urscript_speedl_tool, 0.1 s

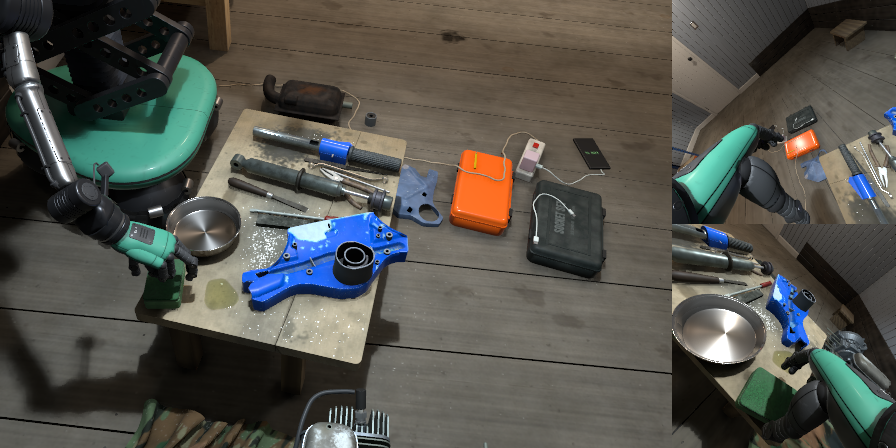R -253 872 659, 0 100 0, 100 0 3, 81, tips 15 -1 125, 24 95 126, 6 96 125, -10 40 66, -21 39 59. L 90 503 1139, 0 100 0, -100 0 8, 96, tips 15 12 123, 21 -106 124, 4 -106 125, -13 -107 122, -28 -104 102. Camera 929, 6 74 67, 100 -8 0

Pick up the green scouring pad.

speedl(in_tool([-0.003, 0.000, 0.079, 0.00, 0.00, 0.00]), a=5) # right
rq_move(60) # right
set_thumb([0.000, 0.056, 0.003]) # right
set_index([0.000, -0.038, 0.005]) # right
set_middle([0.000, -0.021, 0.000]) # right
set_ring([0.010, -0.001, -0.020]) # right
set_little([-0.004, 0.000, -0.014]) # right
speedl(in_tool([-0.001, 0.000, 0.000, 0.00, 0.00, 0.00]), a=5) # left
rq_move(0) # left
set_thumb([0.000, 0.000, 0.000]) # left
set_index([0.000, 0.000, 0.000]) # left
set_middle([0.000, 0.000, 0.000]) # left
set_ring([0.000, 0.000, 0.000]) # left
set_little([0.000, 0.000, 0.000]) # left
